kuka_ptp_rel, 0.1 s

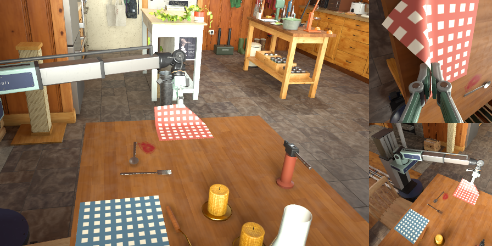R joints -13 93 231 237 -32 -99 10, 952 90 839, 0 -53 -85, 0 -85 53, 2. Torso joints 495. Base. Camera 644 -1291 1418, 21 88 -43, 98 -21 5

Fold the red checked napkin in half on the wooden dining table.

PTP_REL {A1 1.37, A2 0.58, A3 -1.9, A4 -2.0, A5 4.28, A6 0.69, A7 -0.81}
GRIP(0.0)
